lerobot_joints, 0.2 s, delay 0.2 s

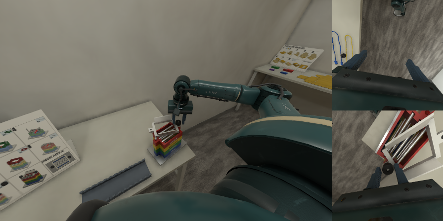R joints 65 67 -68 113 -99 92 -101, 408 -315 163, 0 0 -100, 58 82 0, 37. L joints 91 138 -85 140 -86 94 -88, 131 459 227, 0 0 -100, -100 0 0, 110. Torso joints 439. Base. Head -32 40. Camera 101 -45 577, 65 -41 -64, -53 -85 0
{"right_j1.pos": 64.7, "right_j2.pos": 67.3, "right_j3.pos": -68.1, "right_j4.pos": 112.8, "right_j5.pos": -99.3, "right_j6.pos": 92.2, "right_j7.pos": -101.4, "right_grip.pos": 34, "left_j1.pos": 91.4, "left_j2.pos": 138.4, "left_j3.pos": -85.3, "left_j4.pos": 140.4, "left_j5.pos": -86.3, "left_j6.pos": 94.4, "left_j7.pos": -88.2, "left_grip.pos": 100, "t1.pos": 439.4, "forward.pos": 0.0, "left.pos": 0.0, "turn_left.pos": 0.0, "pan.pos": -32.3, "tilt.pos": 40.0}

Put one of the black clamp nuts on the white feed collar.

{"right_j1.pos": 64.7, "right_j2.pos": 67.3, "right_j3.pos": -68.0, "right_j4.pos": 112.8, "right_j5.pos": -99.3, "right_j6.pos": 92.2, "right_j7.pos": -102.3, "right_grip.pos": 22, "left_j1.pos": 91.5, "left_j2.pos": 138.4, "left_j3.pos": -85.3, "left_j4.pos": 140.4, "left_j5.pos": -86.3, "left_j6.pos": 94.4, "left_j7.pos": -88.2, "left_grip.pos": 100, "t1.pos": 439.4, "forward.pos": 0.0, "left.pos": 0.1, "turn_left.pos": 0.0, "pan.pos": -32.3, "tilt.pos": 40.0}
